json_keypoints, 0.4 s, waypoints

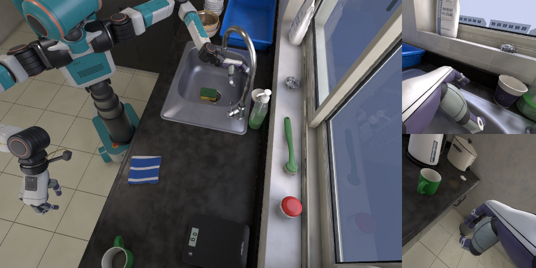R 609 -289 962, 0 0 -100, 79 -62 0, 28, tips 15 26 122, 24 69 123, 6 70 123, -8 31 78, -18 32 71. L 444 616 855, 79 1 -62, -7 -99 -10, 85, tips 15 2 122, 21 -97 121, 4 -99 123, -12 -99 119, -28 -97 101. Camera 1000 -19 1721, -40 29 -87, 54 84 3
{"right": {"points": [608.8, -288.0, 1082.2, 590.0, -273.8, 962.1, 627.7, -303.4, 962.2], "thumb": [14.9, 26.1, 122.1], "index": [24.1, 68.6, 122.9], "middle": [6.1, 69.5, 122.9], "ring": [-8.3, 31.0, 77.9], "little": [-18.5, 32.3, 70.6]}, "left": {"points": [350.1, 614.7, 929.8, 440.8, 563.9, 850.0, 447.8, 668.5, 861.0], "thumb": [15.0, 2.4, 122.2], "index": [21.0, -97.4, 121.0], "middle": [3.7, -98.6, 123.2], "ring": [-12.5, -98.6, 119.5], "little": [-28.2, -97.0, 100.9]}}

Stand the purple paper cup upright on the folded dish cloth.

{"right": {"points": [609.1, -288.2, 1082.0, 590.2, -274.0, 962.0, 627.9, -303.6, 962.1], "thumb": [15.1, 25.4, 121.6], "middle": [6.0, 70.0, 123.0], "ring": [-8.3, 30.9, 77.5], "little": [-18.2, 32.6, 71.2]}, "left": {"points": [400.6, 597.6, 941.8, 510.5, 563.8, 878.8, 493.7, 668.1, 882.3], "thumb": [15.1, 2.6, 122.2], "index": [21.8, -97.9, 120.7], "middle": [3.7, -98.4, 123.2], "little": [-28.3, -97.1, 101.1]}}
